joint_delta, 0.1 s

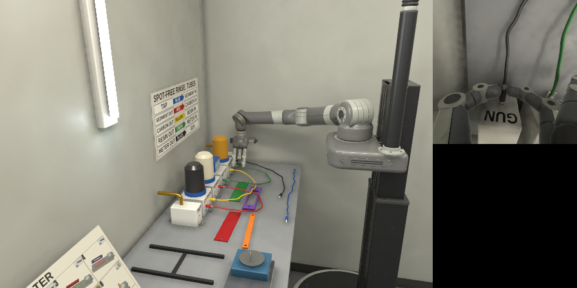R joints 63 104 94 51 -134 100 -138, 648 -435 835, 3 0 -100, -10 99 -1, 8, tips 0 -19 157, 30 127 155, 0 13 160, -30 126 156. Torso joints 864. Base. Camera 228 1478 1570, 27 -91 -30, -96 -28 -3

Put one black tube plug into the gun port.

R501501500500500499500510t500495500i500499501m500507500r500500500 B500500500
